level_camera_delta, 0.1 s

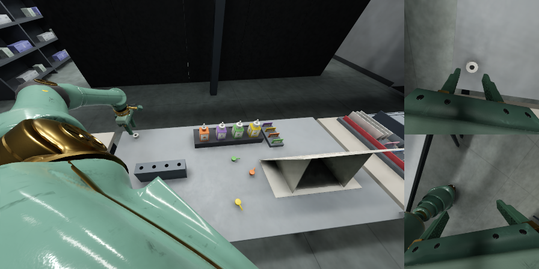R 549 197 -328, 0 100 0, 77 0 -63, 110. L -405 566 539, -1 100 -1, 6 -1 -100, 50. Base. Head 39 49. Camera 636, 0 75 66, 100 0 0

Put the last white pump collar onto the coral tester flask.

R500500500 L501511500501491500500 B500500500 E500500
